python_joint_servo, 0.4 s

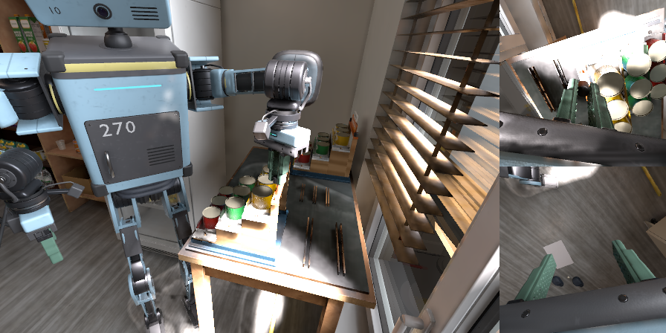R joints 83 63 -89 136 73 -85 -30, 298 -247 108, 0 1 -100, 97 25 0, 77. L joints 110 42 -90 90 97 -96 -26, 505 241 276, 0 -1 -100, -96 -26 0, 15. Torso joints 502. Base. Camera 891 -49 551, -77 44 -46, 48 87 2
right.servo_j([1.452, 1.096, -1.559, 2.380, 1.279, -1.485, -0.527])
right.gripper.move(0.077)
left.servo_j([1.926, 0.736, -1.567, 1.579, 1.696, -1.668, -0.452])
left.gripper.move(0.015)
torso.move(0.502)
base.move(0.000, 0.000, 0.000)

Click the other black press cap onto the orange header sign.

right.servo_j([1.450, 1.096, -1.560, 2.380, 1.278, -1.484, -0.528])
left.servo_j([1.890, 0.738, -1.610, 1.591, 1.668, -1.613, -0.450])
left.gripper.move(0.000)
